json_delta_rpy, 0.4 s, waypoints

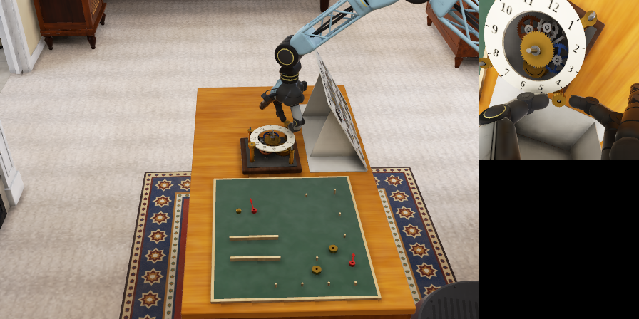R 798 -260 90, 0 -1 -100, 62 -78 0, 33, tips 0 -29 157, 30 125 157, 0 27 160, -30 125 157. Camera 600 1388 1205, 17 -78 -61, -98 -21 -1

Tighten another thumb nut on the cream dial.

{"arm": {"position": {"x": -0.2, "y": -0.1, "z": -0.9}, "rotation": {"roll": 0.3, "pitch": -0.1, "yaw": 32.4}, "thumb": {"thumb_x": 0.0, "thumb_y": 0.1, "thumb_z": 0.1}, "index": {"index_x": 0.0, "index_y": -0.8, "index_z": 0.6}, "middle": {"middle_x": 0.0, "middle_y": -0.1, "middle_z": 0.1}, "ring": {"ring_x": 0.0, "ring_y": 0.3, "ring_z": 0.2}}}
